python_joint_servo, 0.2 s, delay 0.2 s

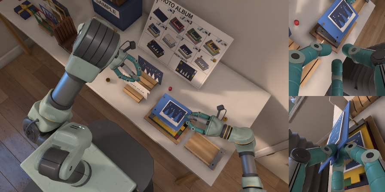R joints 62 50 -75 87 -49 79 -128, 462 -112 903, -23 95 -19, 26 -13 -96, 0, tips 0 -7 145, 5 5 145, -4 5 146. L joints 145 -16 143 127 44 103 139, 408 138 1035, 17 -72 -67, -38 -67 63, 19, tips 0 18 147, 15 -9 147, -15 -9 147. Torso joints 281. Base. Camera 84 -161 1802, 33 26 -91, 65 -76 2
right.servo_j([1.090, 0.865, -1.300, 1.521, -0.853, 1.371, -2.228])
right.gripper.move(0.000)
right.move_thumb(0.000, -0.007, 0.145)
right.move_index(0.005, 0.005, 0.145)
right.move_middle(-0.004, 0.005, 0.146)
left.servo_j([2.535, -0.284, 2.494, 2.222, 0.774, 1.806, 2.433])
left.gripper.move(0.019)
left.move_thumb(0.000, 0.018, 0.147)
left.move_index(0.015, -0.009, 0.147)
left.move_middle(-0.015, -0.009, 0.147)
torso.move(0.281)
base.move(0.000, 0.000, 0.000)

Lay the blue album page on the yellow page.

right.servo_j([1.070, 0.847, -1.337, 1.471, -0.808, 1.422, -2.088])
right.gripper.move(0.041)
right.move_thumb(0.000, 0.021, 0.124)
right.move_index(-0.027, -0.015, 0.112)
right.move_middle(0.029, -0.016, 0.111)
left.gripper.move(0.020)
left.move_index(0.016, -0.009, 0.147)
left.move_middle(-0.016, -0.009, 0.147)
